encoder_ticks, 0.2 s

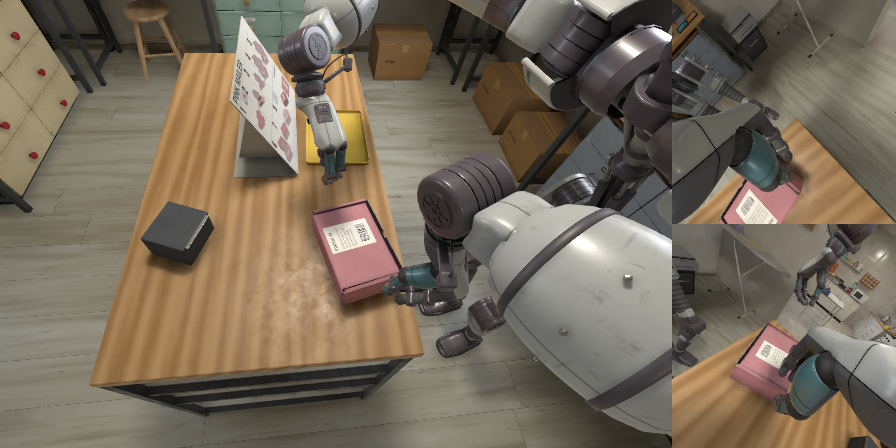R joints 129 66 -112 112 -55 55 119, 597 -231 998, 1 3 -100, -4 100 3, 32, tips 21 31 153, 30 84 155, 6 84 154. L joints 134 45 -107 126 -78 82 55, 567 122 1033, 49 -20 -85, 78 -32 53, 7, tips 20 -38 153, 30 -66 155, 6 -65 154. Torso joints 455. Base. Camera 774 295 1574, -21 -52 -83, -96 29 6
3519,2798,775,3325,1426,2679,3401,32,21,31,153,30,84,155,6,84,154,3568,2564,831,3478,1162,2985,2670,7,20,-38,153,30,-66,155,6,-65,154,455,0,0,2048

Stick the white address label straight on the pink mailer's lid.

3515,2809,774,3313,1432,2698,3384,33,21,32,153,30,84,155,6,84,154,3558,2562,825,3475,1156,2980,2669,7,20,-38,153,29,-66,154,6,-64,154,460,0,0,2048
